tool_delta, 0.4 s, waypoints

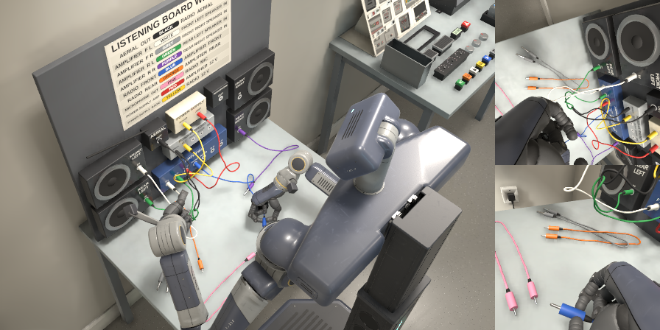R 82 1505 947, 4 89 -46, -100 6 3, 1, tips 18 35 105, 19 56 107, 7 46 62, -10 43 56, -22 41 51. L -145 1166 805, 30 15 94, 38 -93 3, 12, tips 18 -28 106, 18 -67 108, 7 -44 74, -10 -40 66, -21 -39 59. Base. Camera 1571, 2 79 62, 100 -2 0

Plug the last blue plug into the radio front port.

R566496510496507534499t501517490i503483490m500500500r500500500l501499501 L499501500500500498499t500500500i500500499m500500499r500499500l500500500 B500500500
